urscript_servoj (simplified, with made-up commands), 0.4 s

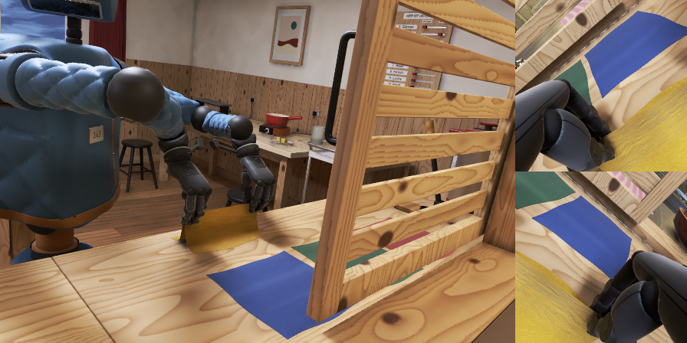R joints 100 29 -112 127 59 -101 144, 427 -161 74, 0 0 -100, 72 -70 0, 0, tips 16 31 124, 23 47 124, 6 49 124, -13 47 121. L joints 73 18 -74 88 54 -63 25, 559 -25 72, 0 -1 -100, -72 69 0, 0, tips 16 -35 124, 24 -51 125, 6 -50 125, -13 -48 121. Torso joints 368. Camera 575 -1047 439, -1 97 -25, 99 5 12
right: servoj([1.7480, 0.5053, -1.9623, 2.2099, 1.0360, -1.7650, 2.5117])
right: rq_move(254)
right: set_thumb([0.016, 0.031, 0.124])
right: set_index([0.023, 0.047, 0.124])
right: set_middle([0.006, 0.049, 0.124])
right: set_ring([-0.013, 0.047, 0.121])
left: servoj([1.2689, 0.3100, -1.2997, 1.5404, 0.9376, -1.0962, 0.4361])
left: rq_move(255)
left: set_thumb([0.016, -0.035, 0.124])
left: set_index([0.024, -0.051, 0.125])
left: set_middle([0.006, -0.050, 0.125])
left: set_ring([-0.013, -0.048, 0.121])
set_torso([0.368])

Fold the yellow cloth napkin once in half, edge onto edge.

right: servoj([1.9042, 0.3734, -1.9254, 2.2659, 1.2655, -1.7824, 2.6175])
right: rq_move(255)
right: set_thumb([0.018, 0.048, 0.118])
right: set_index([0.023, 0.039, 0.121])
right: set_middle([0.006, 0.046, 0.122])
left: servoj([1.3194, 0.4626, -1.2575, 1.7843, 0.9908, -1.2159, 0.5236])
left: rq_move(254)
left: set_thumb([0.018, -0.053, 0.117])
left: set_index([0.023, -0.040, 0.120])
left: set_middle([0.006, -0.046, 0.123])
set_torso([0.372])
